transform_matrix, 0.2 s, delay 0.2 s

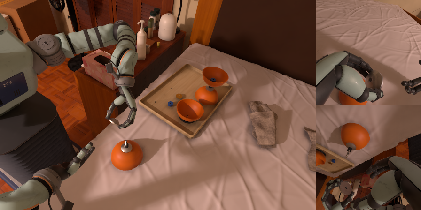R 571 20 201, 7 97 22, -37 23 -90, 59, tips 12 4 105, 18 75 105, 4 76 105. L 572 132 207, -16 -79 -59, -94 -7 34, 36, tips 13 -14 105, 18 -63 105, 4 -62 105. Base. Camera 837 -127 687, -29 61 -74, 85 52 9
right matrix: 0.927 -0.368 0.068 0.571 0.019 0.228 0.973 0.020 -0.373 -0.902 0.219 0.201; gripper: 0.059; thumb: 0.012 0.004 0.105; index: 0.018 0.075 0.105; middle: 0.004 0.076 0.105
left matrix: 0.315 -0.936 -0.155 0.572 -0.606 -0.072 -0.792 0.132 0.731 0.343 -0.590 0.207; gripper: 0.036; thumb: 0.013 -0.014 0.105; index: 0.018 -0.063 0.105; middle: 0.004 -0.062 0.105
base: 0.000 0.000 0.000

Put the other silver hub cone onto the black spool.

right matrix: 0.899 -0.431 0.085 0.568 0.030 0.253 0.967 0.029 -0.438 -0.866 0.240 0.200; gripper: 0.053; thumb: 0.013 0.006 0.105; index: 0.018 0.072 0.105; middle: 0.004 0.074 0.105
left matrix: 0.414 -0.901 -0.130 0.571 -0.413 -0.059 -0.909 0.096 0.811 0.430 -0.397 0.213; gripper: 0.021; thumb: 0.013 -0.022 0.103; index: 0.017 -0.057 0.104; middle: 0.004 -0.059 0.104
